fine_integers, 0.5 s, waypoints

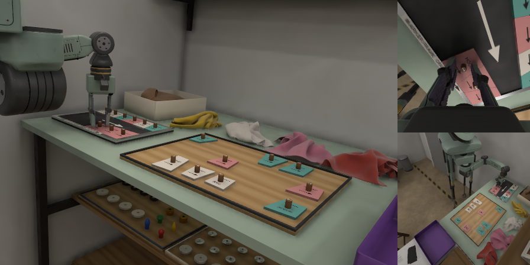R 426 386 38, 0 0 -100, 100 -2 0, 32. Base. Camera 248 -710 319, 43 86 -26, 90 -42 9
42592,38636,3774,-22405,-22000,-44,3165,0,0,0

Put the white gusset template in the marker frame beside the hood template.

43172,36895,6714,-22404,-22000,-46,3164,-20,-15,0
